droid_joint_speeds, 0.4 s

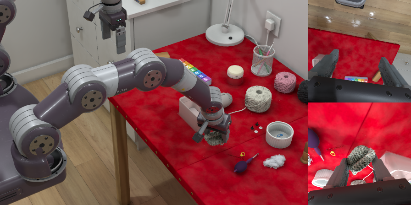R joints 3 59 18 60 29 27 -60, 640 -176 823, 32 20 -93, -54 84 -1, 53. L joints -1 19 10 96 0 55 1, 464 182 1043, 0 0 -100, 0 100 0, 94. Torso joints 700. Camera -158 -1131 1958, 39 67 -63, 86 -51 -1

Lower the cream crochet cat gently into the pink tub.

[-0.39, -0.25, -0.15, 0.31, -0.70, -0.09, 1.50, 0.45, 0.00, 0.00, 0.00, 0.00, 0.00, 0.00, 0.00, 0.00, 0.000]
